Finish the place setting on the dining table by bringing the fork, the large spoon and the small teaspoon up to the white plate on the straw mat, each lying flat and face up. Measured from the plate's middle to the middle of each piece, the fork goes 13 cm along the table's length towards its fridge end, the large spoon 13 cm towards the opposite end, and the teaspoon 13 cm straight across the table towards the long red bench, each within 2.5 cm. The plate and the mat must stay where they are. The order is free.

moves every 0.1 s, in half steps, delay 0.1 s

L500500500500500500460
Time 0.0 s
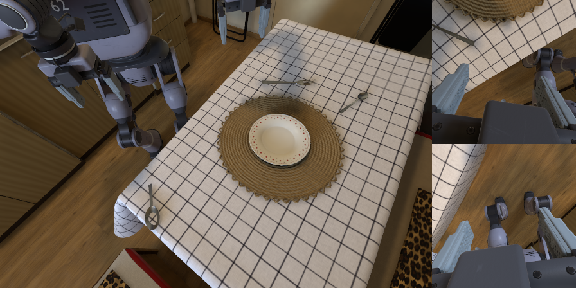C561 R419590333500600500401500484094e348547337 L511584377500600500401500484094e525540447

L510506502500494500460
L525516506500482500460
L547534512500462500500
L568548518500442500500
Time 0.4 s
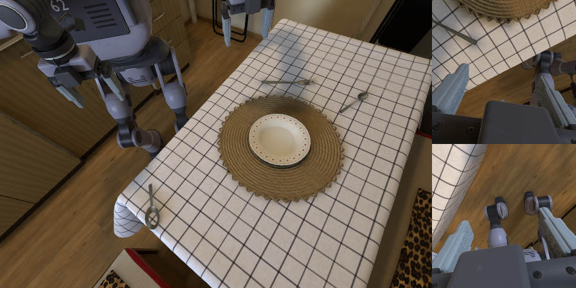C561 R419590333500600500401500484094e348547337 L515586378500600500403500475090e525539448

L580560520500426500466
L584568520500416500500
L579576522500412498500
L575580523500412498500
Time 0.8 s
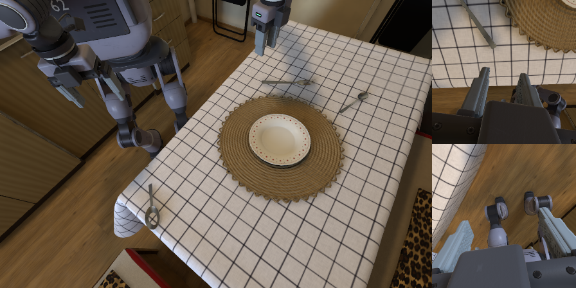C561 R419590333500600500401500484094e348547337 L531600382499600501430500429040e522535453

L565580521500420498500
L552578515500430500500
L537566508500448500500
L523548506498466500500
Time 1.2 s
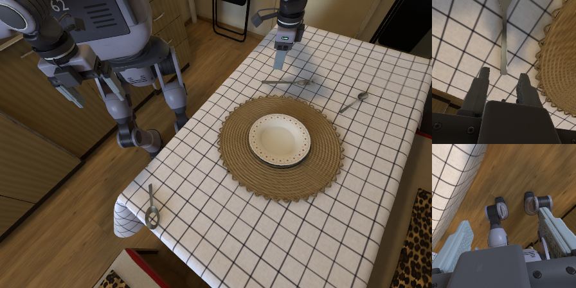C561 R419590333500600500401500484094e348547337 L543616386499600501478500402040e523536451

L511528504498482498500
hold
hold
hold
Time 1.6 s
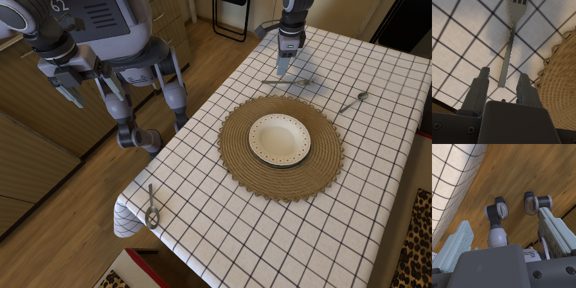C561 R419590333500600500401500484094e348547337 L545621387500600500489500401040e524538449

hold
L500500498
L500506498500500500490
L498526498
L498548498
L499558496500498500500
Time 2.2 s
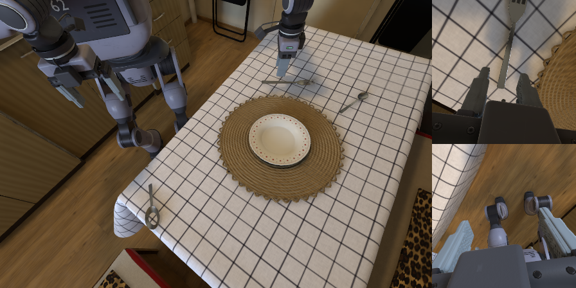C561 R419590333500600500401500484094e348547337 L545623387500600500489500401040e524538449

L499554496
L500540498
L502524500
hold
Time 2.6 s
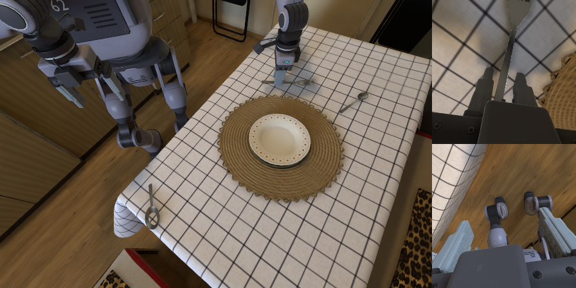C561 R419590333500600500401500484094e348547337 L545634386500600500490500400030e526543446

L500504502
hold
hold
L500502500500500500470
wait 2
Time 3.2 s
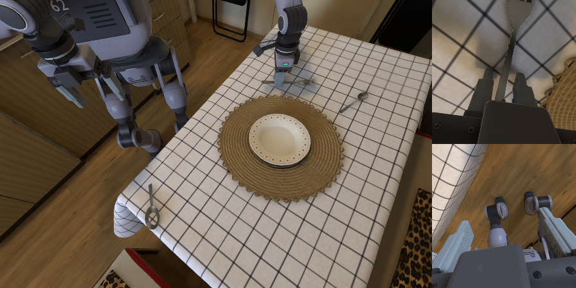C561 R419590333500600500401500484094e348547337 L545635386500600500490500400030e527544445

hold
hold
hold
L500496500
L500480498
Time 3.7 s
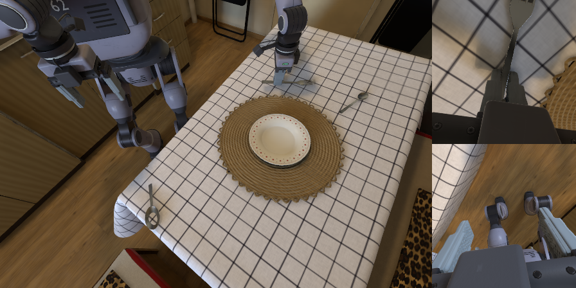C561 R419590333500600500401500484094e348547337 L545635386500600500490500400011e527544445

L502460490500504500500
L504444466500518500500
L509442437500534500500
L510462408500548500500
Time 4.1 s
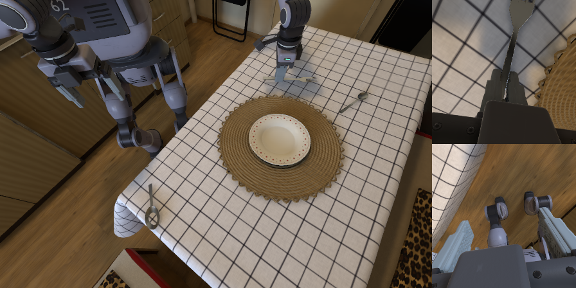C561 R419590333500600500401500484094e348547337 L546628383500600500485500401011e526543446

L510486394500554500500
L509504398500548500500
L509512414500538500500
L504518444500524498500
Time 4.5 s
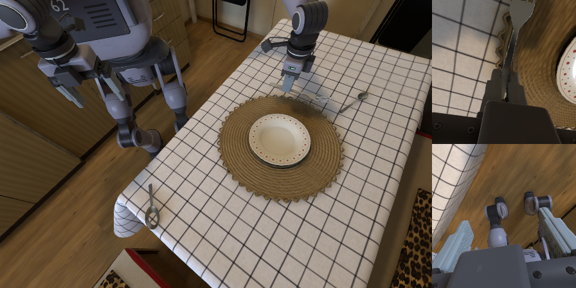C561 R419590333500600500401500484094e348547337 L548623363499600500452500412011e530563433

L501520468498514498500
L502514490498506498500
L500506498
hold
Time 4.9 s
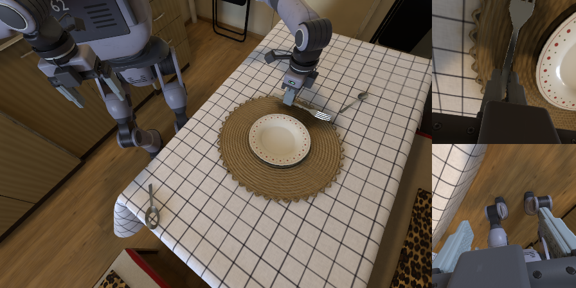C561 R419590333500600500401500484094e348547337 L548627355499600500442500419011e529571425

hold
L502514502
L503526505
L501530504
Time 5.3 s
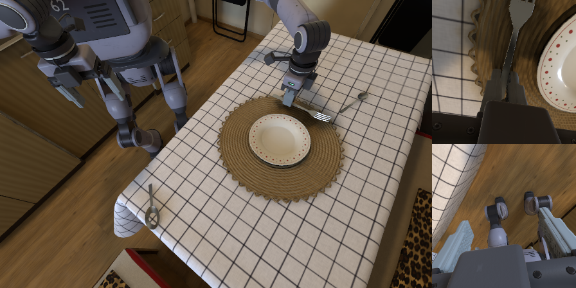C561 R419590333500600500401500484094e348547337 L549629356500600500441500419011e529572425

L500526502500500500515
L500518500500500500513
L500508500
hold
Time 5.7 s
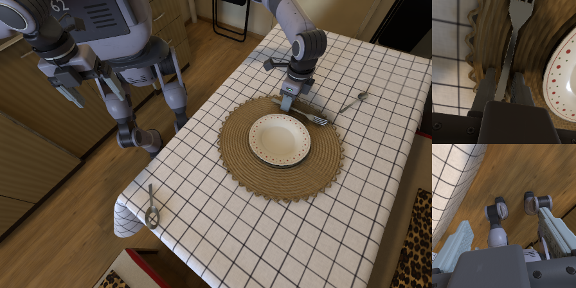C561 R419590333500600500401500484094e348547337 L549634356500600500442500419026e529573425

hold
hold
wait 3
L500482500
L504462499500498498500
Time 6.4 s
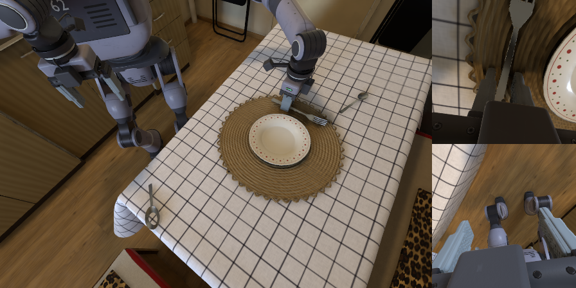C561 R419590333500600500401500484094e348547337 L549634356500600500442500419024e529573425

L521436497493488491500
L541424499489474482516
L573434498485460469500
L596458496482452462500
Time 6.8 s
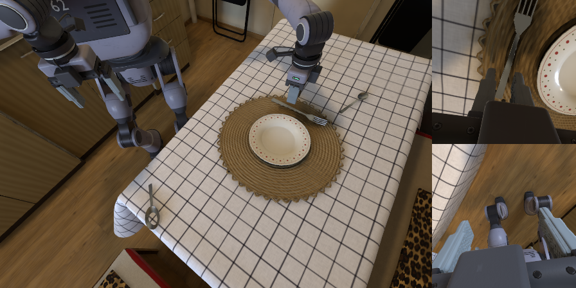C561 R419590333500600500401500484094e348547337 L553622356507600497449500414024e530568427

L608478496483448457500
L606490498487448455500
L600498497493450456500
L598502496497452459500
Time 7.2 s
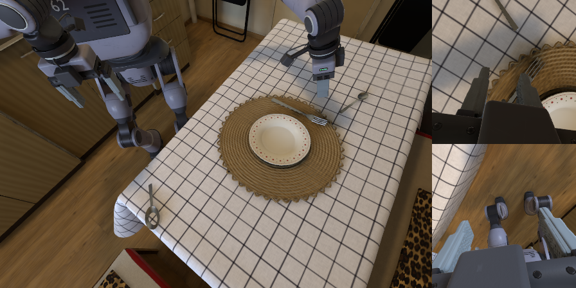C561 R419590333500600500401500484094e348547337 L573616356537593494483500402040e530568427

L590506497500458464500
L578510497501466470500e486526437
L555516497503478480500
L535516498502488486500
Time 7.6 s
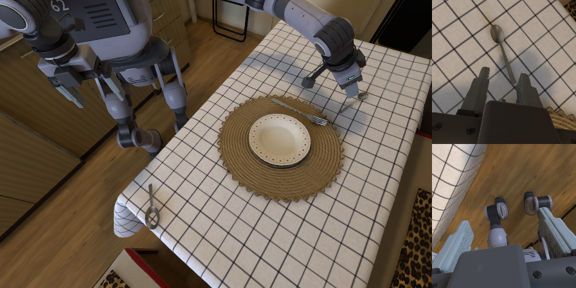C561 R419590333500600500401500484094e348547337 L592617355559581508513500401040e527575415

L517512497
hold
hold
hold
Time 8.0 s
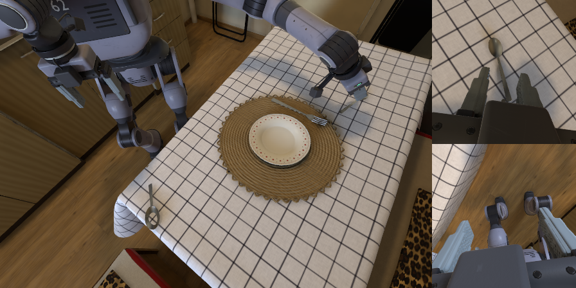C561 R419590333500600500401500484094e348547337 L597619355563577512519500402040e526577411

L511526504
L523552506
L529564507
L529556507
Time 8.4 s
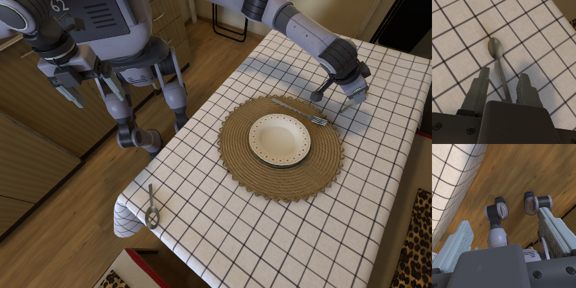C561 R419590333500600500401500484094e348547337 L600626355563577512519500402040e525579409

L521540506
L514526502
hold
hold
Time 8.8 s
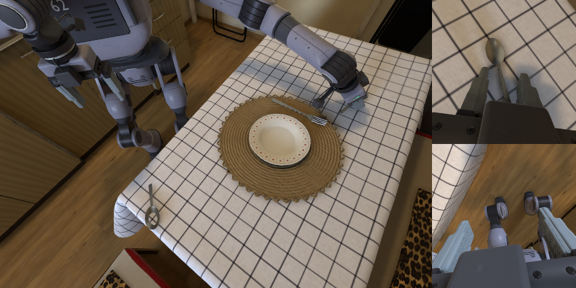C561 R419590333500600500401500484094e348547337 L604633356563577512519500402040e523581404

hold
L502506500
L502506498500500500490
L502506498500500500490
L502506498500500500490
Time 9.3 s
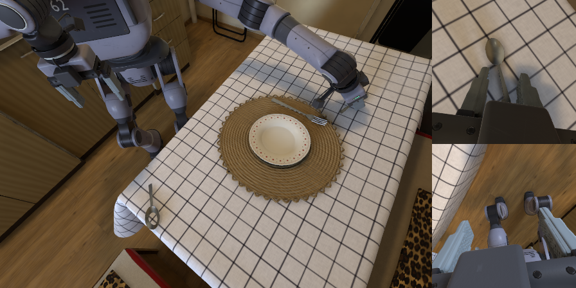C561 R419590333500600500401500484094e348547337 L604633356563577512519500402040e523581404

hold
hold
L500506500500500502490
L500506500500500502490
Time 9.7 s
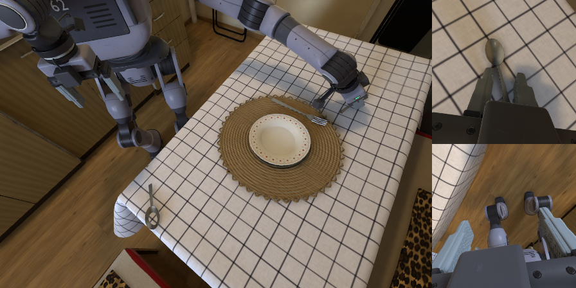C561 R419590333500600500401500484094e348547337 L604633356563577512519500402031e522581403

L500506500500500500490
L500506500500500500490
L500506500500500500490
L500506500500500502491
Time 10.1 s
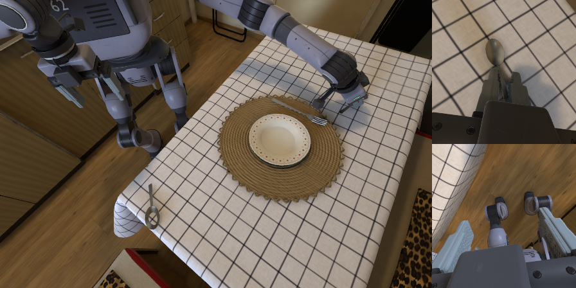C561 R419590333500600500401500484094e348547337 L604633356563577512518500402018e523581404

L500506500500500502494
hold
hold
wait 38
L498484500
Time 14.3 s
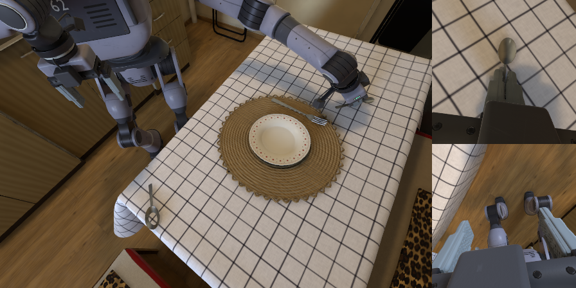C561 R419590333500600500401500484094e348547337 L604633356563577511519500402006e523581403

L495460495502506500500
L480442472502528500500
L460444451504552501500
L448462434504570499490
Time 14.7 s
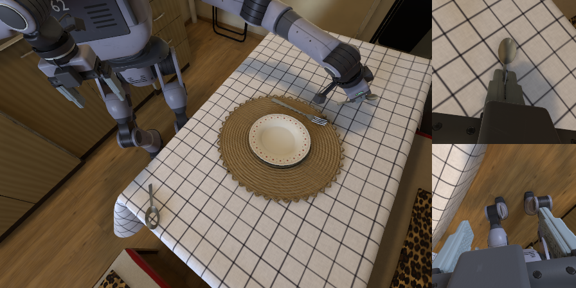C561 R419590333500600500401500484094e348547337 L602626354563577507510500401006e525579408

L443482427504578499500
L443494427504580499500e510484538
L445498430504578499500e508480526
L445502432504580499500e504490515
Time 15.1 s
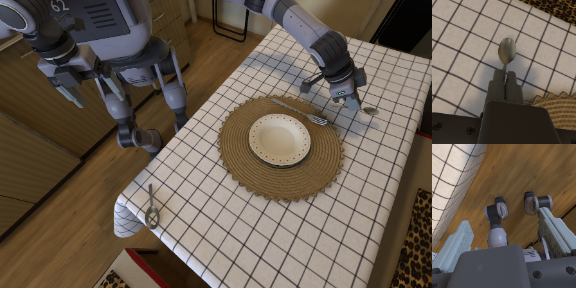C561 R419590333500600500401500484094e348547337 L591621340560577477459504409006e528576418

L444502434502580498500e501500504
L444502434503580496500e497506493
L444498434501578496500
L443498429501580496500
